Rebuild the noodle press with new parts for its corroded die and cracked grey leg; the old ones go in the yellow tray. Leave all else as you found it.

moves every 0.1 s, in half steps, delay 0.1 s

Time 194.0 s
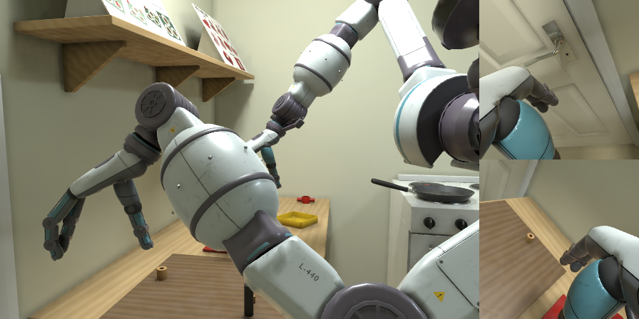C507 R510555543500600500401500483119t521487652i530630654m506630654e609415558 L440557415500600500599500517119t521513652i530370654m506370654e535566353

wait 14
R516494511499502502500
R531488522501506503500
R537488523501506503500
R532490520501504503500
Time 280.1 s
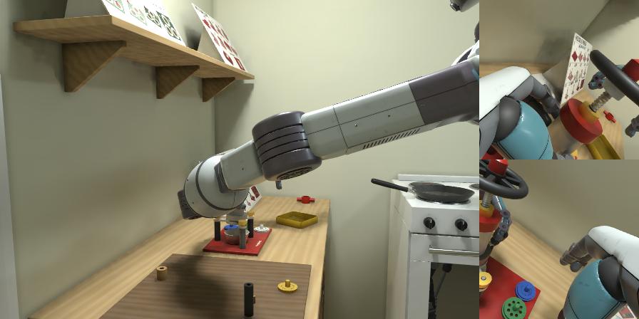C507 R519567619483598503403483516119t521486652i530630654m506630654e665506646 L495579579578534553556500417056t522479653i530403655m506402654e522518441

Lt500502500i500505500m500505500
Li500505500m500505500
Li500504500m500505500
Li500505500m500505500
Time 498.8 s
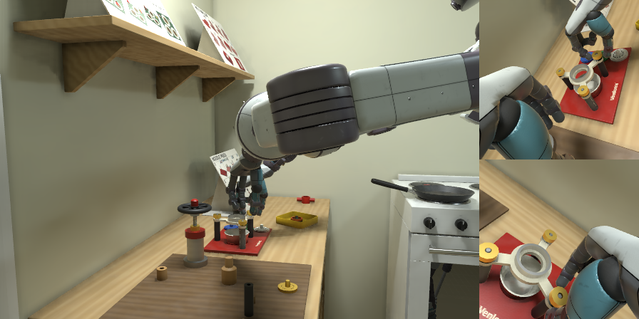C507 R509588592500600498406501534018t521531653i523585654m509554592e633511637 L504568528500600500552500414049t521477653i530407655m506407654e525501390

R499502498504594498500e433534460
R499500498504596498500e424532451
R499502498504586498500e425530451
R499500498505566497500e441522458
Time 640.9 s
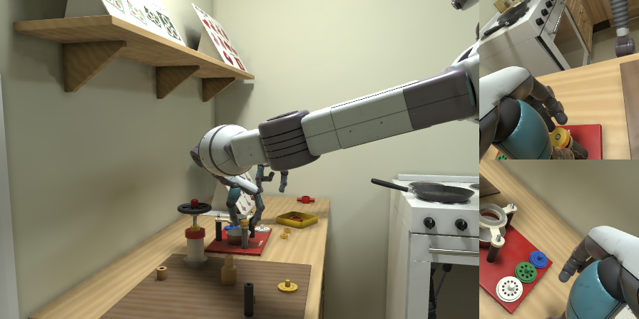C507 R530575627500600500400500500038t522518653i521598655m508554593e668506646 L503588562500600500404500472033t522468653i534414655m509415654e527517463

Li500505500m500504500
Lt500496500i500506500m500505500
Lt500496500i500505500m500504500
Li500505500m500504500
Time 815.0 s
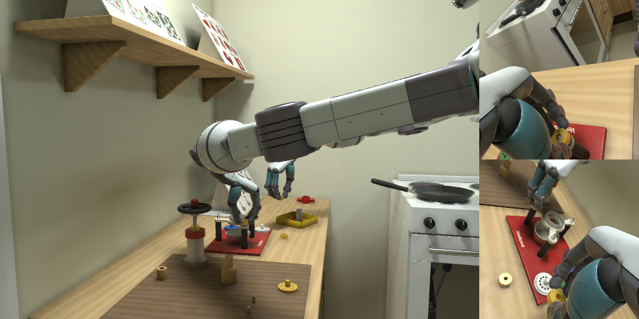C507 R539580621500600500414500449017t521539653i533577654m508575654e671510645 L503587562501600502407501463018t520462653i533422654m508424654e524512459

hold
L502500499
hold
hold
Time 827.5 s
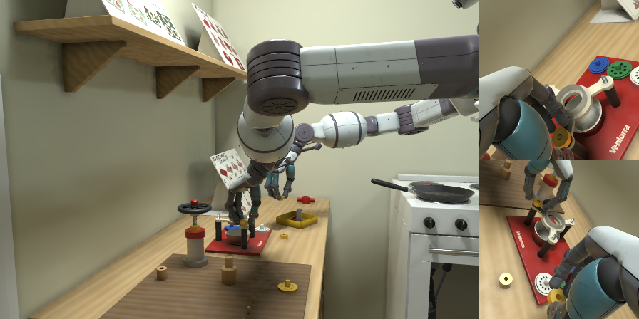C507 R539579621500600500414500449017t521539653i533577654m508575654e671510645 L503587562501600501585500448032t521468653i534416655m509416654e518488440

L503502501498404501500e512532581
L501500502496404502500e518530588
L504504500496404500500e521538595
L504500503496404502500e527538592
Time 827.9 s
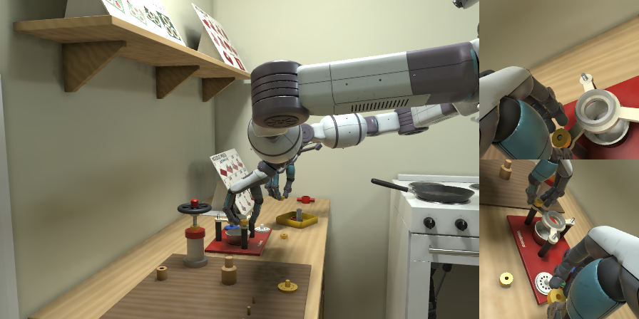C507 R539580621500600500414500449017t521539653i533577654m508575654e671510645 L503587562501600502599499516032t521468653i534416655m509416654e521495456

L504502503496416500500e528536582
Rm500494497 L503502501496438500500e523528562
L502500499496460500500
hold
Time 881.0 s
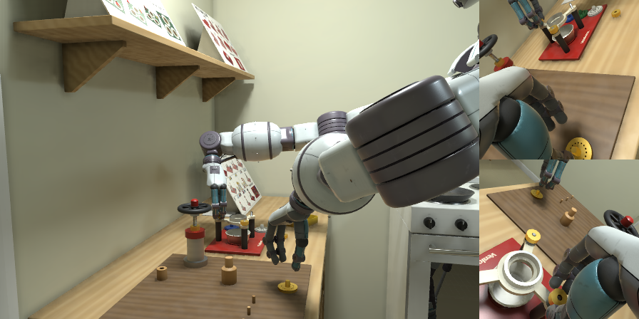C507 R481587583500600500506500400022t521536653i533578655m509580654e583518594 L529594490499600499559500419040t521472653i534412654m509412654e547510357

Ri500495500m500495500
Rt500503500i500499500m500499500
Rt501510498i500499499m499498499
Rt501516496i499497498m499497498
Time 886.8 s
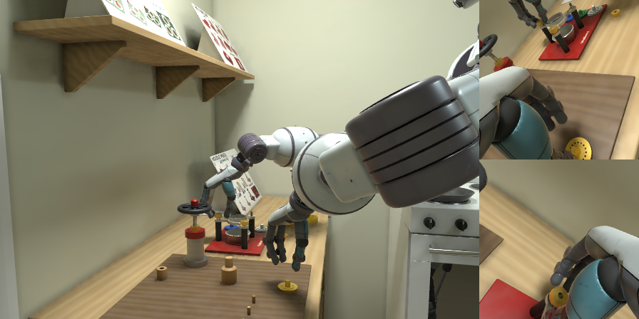C507 R482587582501600502400501508032t522532653i533584654m509585654e615528621 L529594490499600499559500419040t521472653i534412654m509412654e547510357

R499498503496428502500e505476513
R499498503496432502500
R499498503496432500500
R498500501496432500500
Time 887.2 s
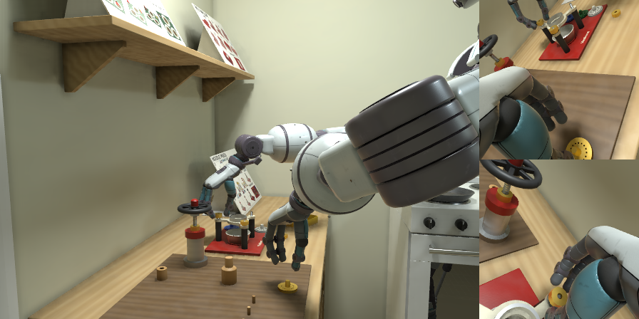C507 R482587583500600502407501464032t522532653i533584654m509585654e615524622 L529594490499600499559500419040t521472653i534412654m509412654e547510357

R497498499497432499500
R497498499499428498500
R497498499499422498500
R497500499499416498500
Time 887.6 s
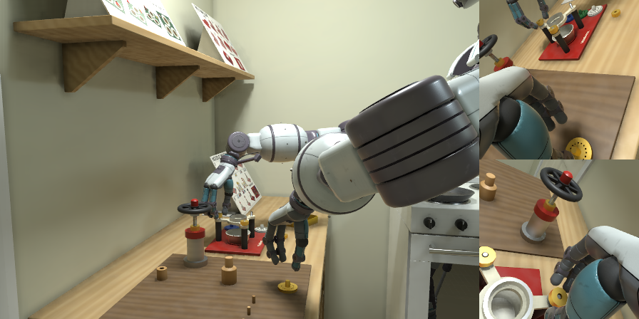C507 R482587583500600501443500418032t522532653i533584654m509585654e604525614 L529594490499600499559500419040t521472653i534412654m509412654e547510357

R497500499499410498500
R498500496499412498500
R497498495501432497500
R498498496503458496500
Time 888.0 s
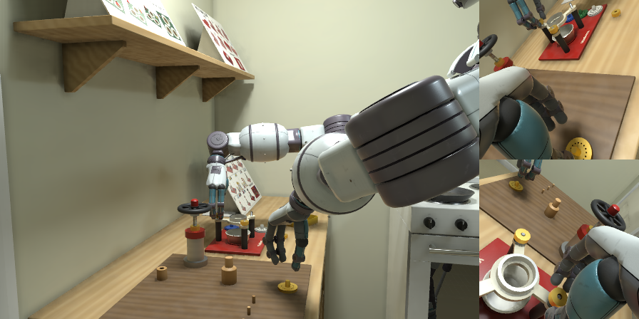C507 R481587583499600499494499400032t522532653i533584654m509585654e590521602 L529594490499600499559500419040t521472653i534412654m509412654e547510357

R502498499503480496500
hold
hold
hold
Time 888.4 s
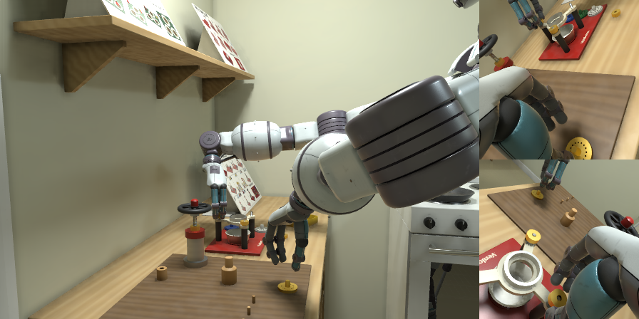C507 R481587583500600500507500400032t522532653i533584654m509585654e582518594 L529594490499600499559500419040t521472653i534412654m509412654e547510357

hold
R499500498500500500500t500501500i500499500m500499500
Rt500505500i500496500m500495500
hold
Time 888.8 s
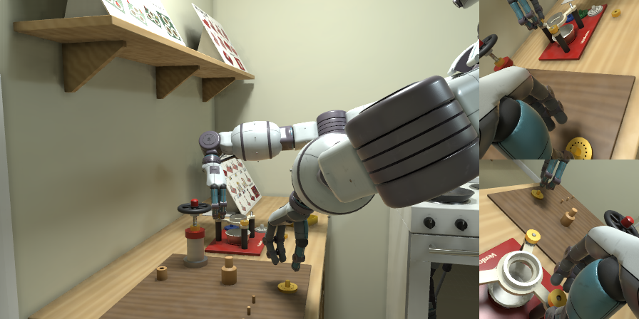C507 R481587582500600500507500400029t522534653i533583654m509583654e582518594 L529594490499600499559500419040t521472653i534412654m509412654e547510357

Rt500504500i500496500m500495500
Rt500499500i500496500m500495500
Ri500496500m500495500
Ri500496500m501500500
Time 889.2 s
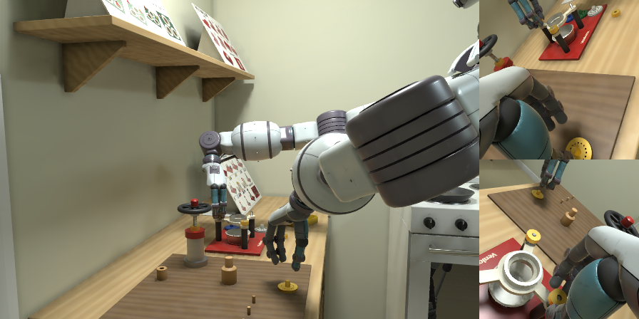C507 R481587583500600500507500400022t522535653i533577654m509577655e582518594 L529594490499600499559500419040t521472653i534412654m509412654e547510357

Ri500496500m500501500
R501502502500504500500i500496500
R498502501500520500500i500495500e524506530
R498500501500540500500t500505499i500499499m500498499e546516555
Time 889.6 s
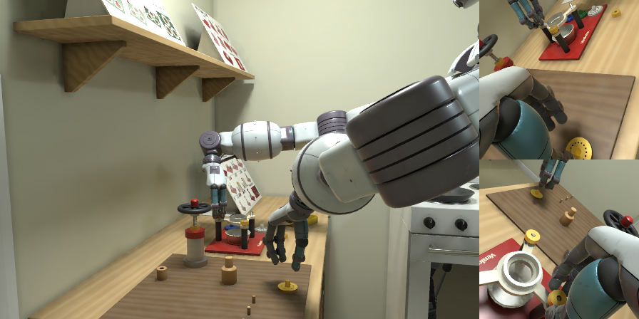C507 R481587582500600500504500400022t522534653i534574655m509578655e583518594 L529594490499600499559500419040t521472653i534412654m509412654e547510357

R500500504500560500500t500509498i499498499m500496499e570526572
R500500504499574503500t501511497i499497498m500495498e585530578
R501500502499580503500t501511497i499495498m500495498e588526576
R501498502497580504500t501511498i499493498e584518567
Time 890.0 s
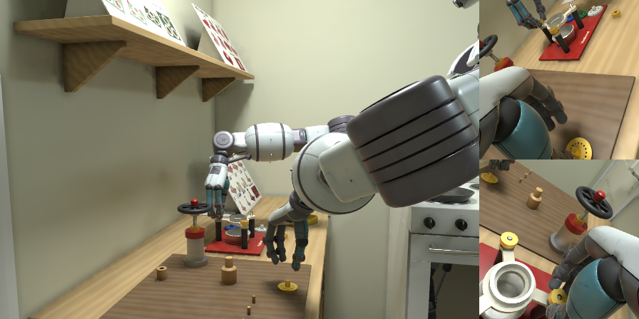C507 R481587583501600501453502412018t521538653i534575654m509577654e600523611 L529594490499600499559500419040t521472653i534412654m509412654e547510357

R500498500497578504500t501511498m499494498e572508558
R500498500499574503500
R502500499499572503500t502512497e550508533
R502500499499568503500e540510525
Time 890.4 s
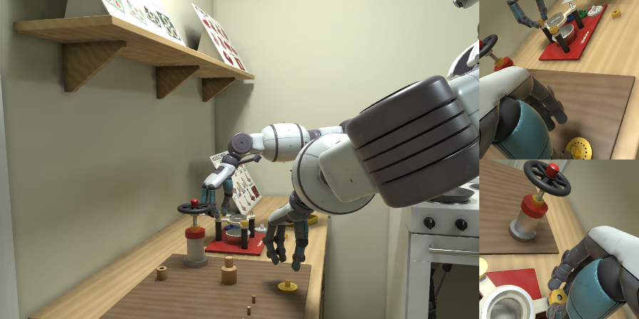C507 R481587582501600500414501449017t521538653i534574654m508576654e612524620 L529594490499600499559500419040t521472653i534412654m509412654e547510357

R502500499499566503500e529508517
R502500499501568502500
R502498499501568502500
R502500499501572502500
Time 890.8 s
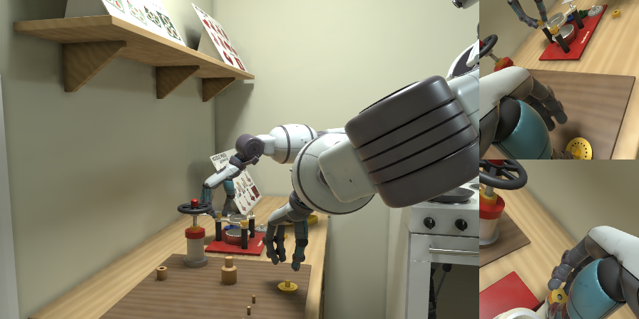C507 R481587582501600499400501496016t520539653i534574655m508577654e615526622 L529594490499600499559500419040t521472653i534412654m509412654e547510357

R502500499503578501500
R501500497503580501500
R501500497502580499500t503510497i498492497m500493497e462520461
R499500498502582499500e451516453
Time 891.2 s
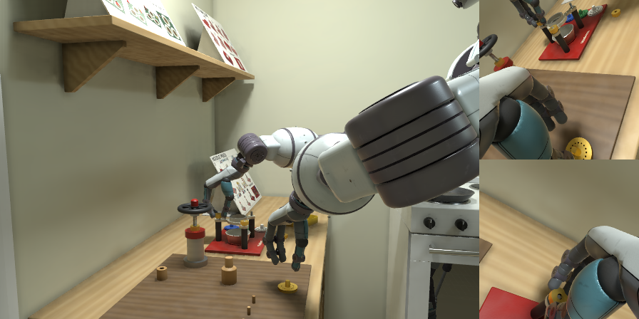C507 R481587582500600498414501551016t521539653i534575655m508577654e611531616 L529594490499600499559500419040t521472653i534412654m509412654e547510357

R499500498504582498500e445516445
R501500497504580498500e441516438
R501500497504580498500e439514433
R501498497503582496500e435510425
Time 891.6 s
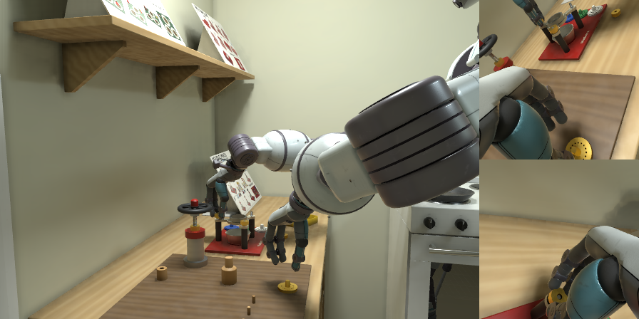C507 R481587582499600499457501590016t522538653i534575654m508576654e600535604 L529594490499600499559500419040t521472653i534412654m509412654e547510357

R501500497503578496500e437506425
R501500497503562496500
R501498497504542498500
R501498497504520498500
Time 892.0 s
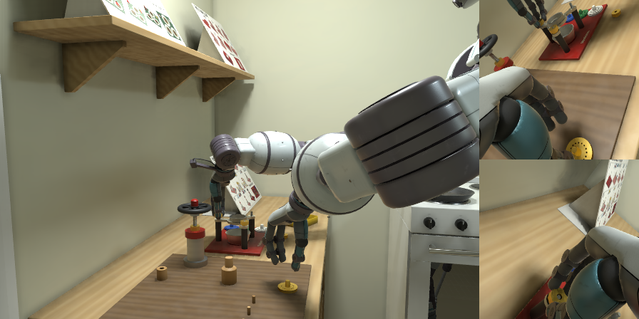C507 R481587582499600499498501600016t522538653i534575654m508576654e592536594 L529594490499600499559500419040t521472653i534412654m509412654e547510357

R502498499501506497500
hold
hold
hold
Rt500510497m500495498
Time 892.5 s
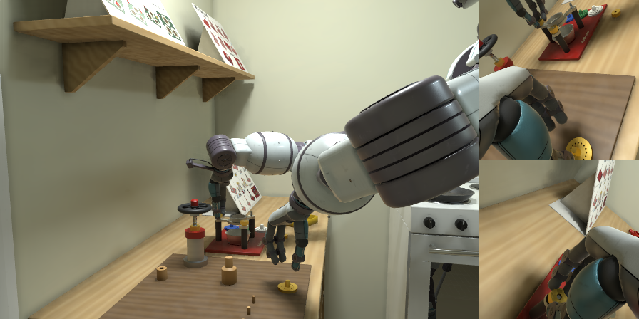C507 R481587582500600500503500600018t522538653i534576654m508576654e590536591 L529594490499600499559500419040t521472653i534412654m509412654e547510357

Rt500508498i499494498m500496498
Rt500503499i499498499m500499499
Rt500499500i500501500m500501500
hold
Rt500499500m500501500
R502500499t500499500i500501500
Rt500497500i500503500m500503500
Rt500495500i499508500m500506500
Ri499508499m500506500
Ri499505500
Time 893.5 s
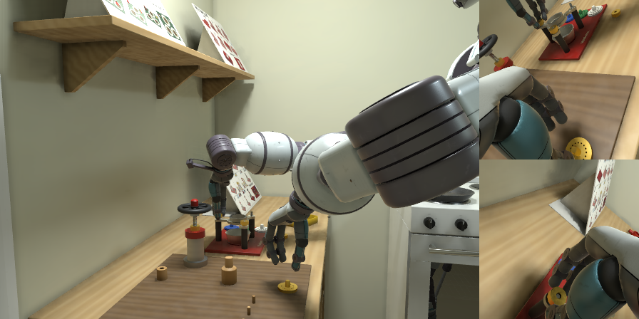C507 R481587582500600500503500600028t522533653i534582655m508582654e590536591 L529594490499600499559500419040t521472653i534412654m509412654e547510357

R500500500500496500500t499499500i500501500m501501500
R498500501500476500500
R498498501500452500500i500499500
R501498502498428501500e554492571
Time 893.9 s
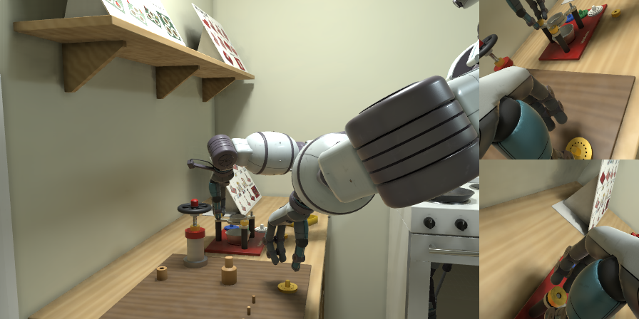C507 R481587582501600500496500600032t522532653i534585654m509584654e591536592 L529594490499600499559500419040t521472653i534412654m509412654e547510357

R504500503498412501500e569486586
R504500503498404501500e573482586
R503500501498400501500e574482579
R501498502496400502500e569478570
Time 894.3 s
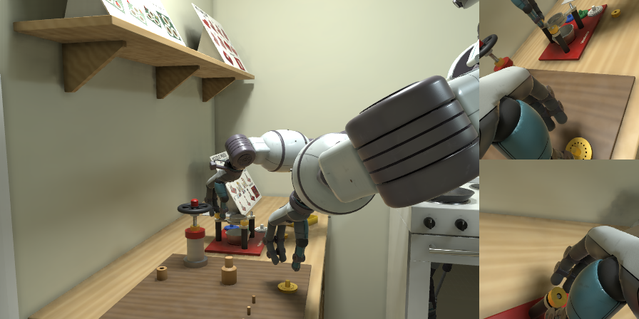C507 R481587582501600501441500580032t521531653i534585654m509584654e603533608 L529594490499600499559500419040t521472653i534412654m509412654e547510357

R501498502496402502500e560474559
R501496502495410503500e543464550
R501498502495418503500e526460538
R499498503496424502500
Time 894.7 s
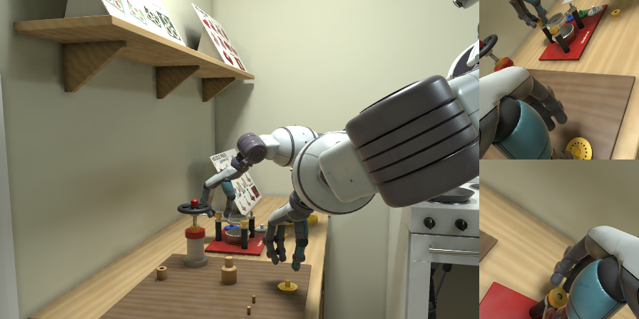C507 R482587582501600502401501516032t521531653i534585654m509584654e614525622 L529594490499600499559500419040t521472653i534412654m509412654e547510357

R499498503496430500500
R498500501496432500500
R498498501496434500500
R498498501497434499500
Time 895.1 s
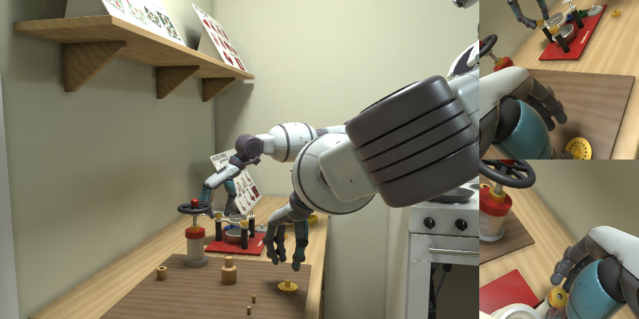C507 R481587583501600501405501470032t521532653i534585654m509584654e614522623 L529594490499600499559500419040t521472653i534412654m509412654e547510357

R498498501497432499500
R500500500497428499500
R500502500497424499500
R497500499499418498500
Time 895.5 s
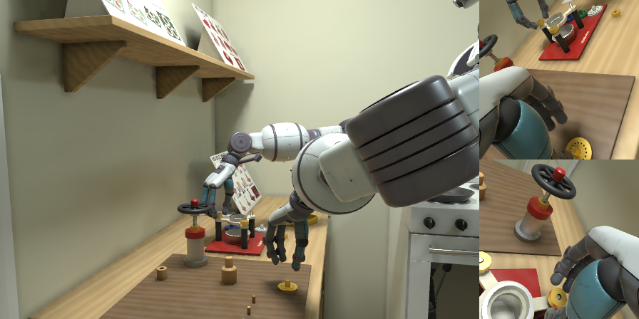C507 R482587583500600501431501428032t521532653i534585654m509584654e608523618 L529594490499600499559500419040t521472653i534412654m509412654e547510357

R497500499499410498500e404474421
R496498497499410498500e395462410
R499498498501430497500e413464417
R500498496501456497500
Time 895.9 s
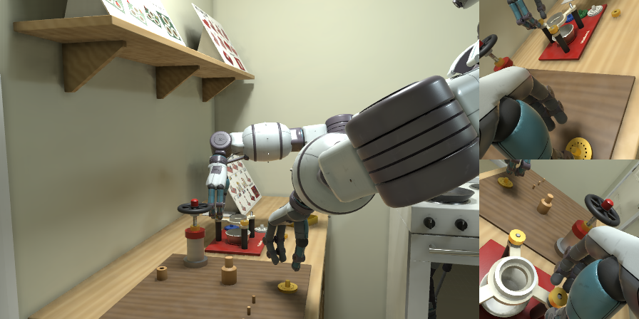C507 R481587583499600499493499400032t521532653i534584654m509584654e586518599 L529594490499600499559500419040t521472653i534412654m509412654e547510357

R500498500501478497500
hold
hold
hold
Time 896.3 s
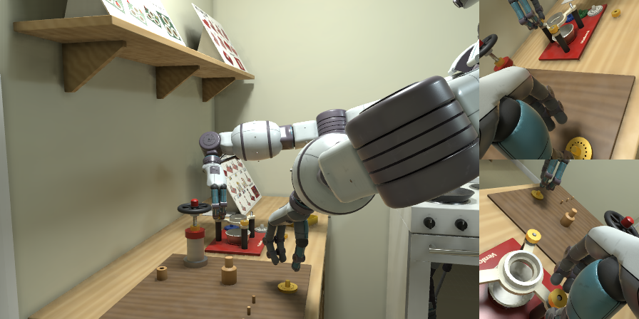C507 R481587583500600499507499400032t521532653i534585654m509584654e582516594 L529594490499600499559500419040t521472653i534412654m509412654e547510357

hold
hold
hold
R499500498
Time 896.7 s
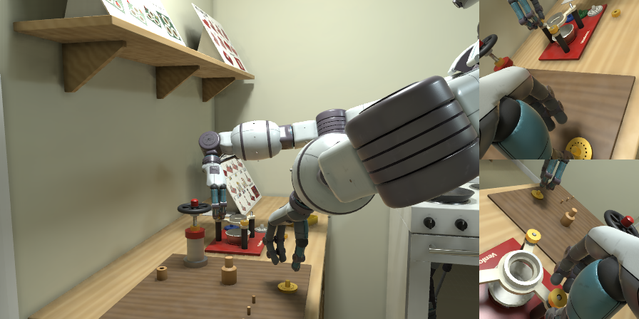C507 R481587583500600500507500400032t521532653i534585654m509584654e582516594 L529594490499600499559500419040t521472653i534412654m509412654e547510357

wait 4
Ri500499500
Rt500503500i500496500m500496500
Ri500496500
Rt500503500i500496500m500496500
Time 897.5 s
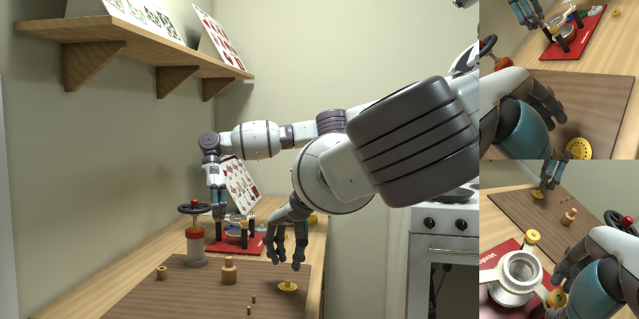C507 R481587583500600500507500400029t521533653i534582654m509582654e582516594 L529594490499600499559500419040t521472653i534412654m509412654e547510357

Rt500503500i500495500m500496500
Rm500496500
Rt500498500i500495500m500496500
Ri500495500m500501500
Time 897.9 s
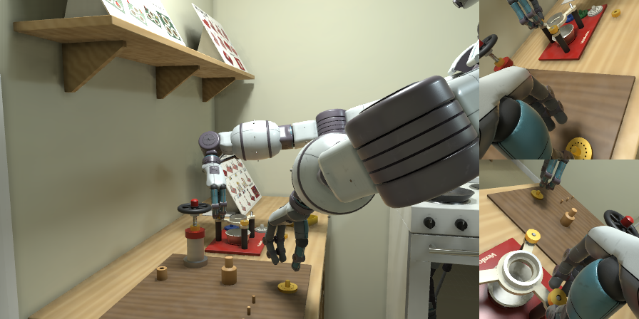C507 R481587583500600500507500400021t521535653i534577655m509577654e582516594 L529594490499600499559500419040t521472653i534412654m509412654e547510357

R500500500500504500500i500495500
R501500502500520500500t500503500i500499500m500499500
R499500503500540500500t501507499i499498499m500496499
R502502504501560502500t501511498i499496498m499494498
